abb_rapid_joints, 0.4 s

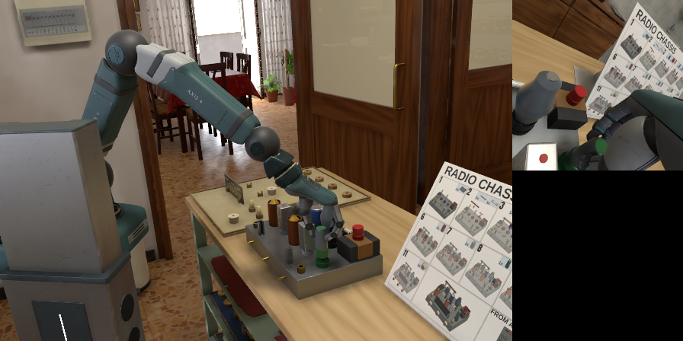R joints 97 24 107 11 -1, 5 -576 949, -1 -1 -100, -11 -99 1, 18, tips 16 30 124, 21 63 125, 4 64 125. Torso joints 582. Base. Camera -944 -660 1422, 92 21 -32, 20 -98 -8
MoveAbsJ [96.9,23.7,107.3,11.5,-0.8], vmax, fine, tool0;
g_MoveTo 18.5;
Set_thumb [15.8,30.2,124.3];
Set_index [21.3,63.2,124.9];
Set_middle [3.7,64.1,124.9];
Set_torso [581.6];
Set_base [0.0,0.0,0.0];

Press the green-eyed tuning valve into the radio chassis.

MoveAbsJ [96.9,24.2,107.6,10.7,-0.8], vmax, fine, tool0;
g_MoveTo 3.0;
Set_thumb [17.4,44.9,119.9];
Set_index [20.8,53.7,122.0];
Set_middle [4.4,58.0,122.2];
